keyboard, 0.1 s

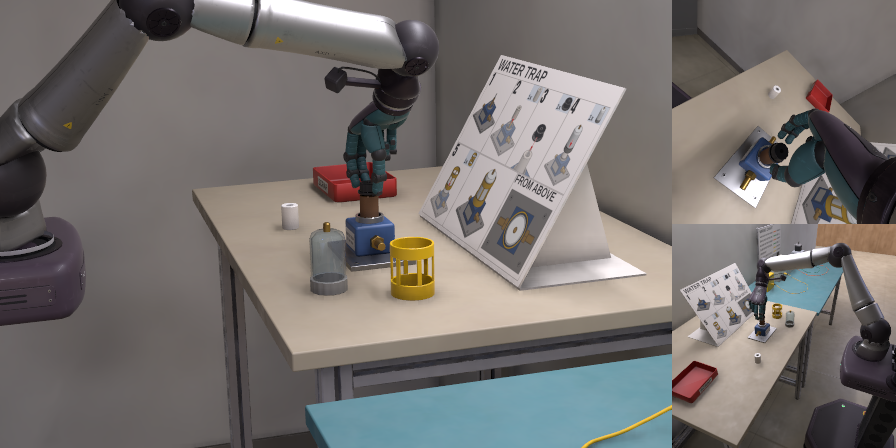R 36 380 1629, -1 100 -1, -40 0 92, 40, tips 14 19 125, 24 75 125, 6 75 125, -10 40 66, -21 39 59. Base. Camera 494, -1 26 96, 100 3 0

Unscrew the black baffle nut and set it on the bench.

> e9 x1
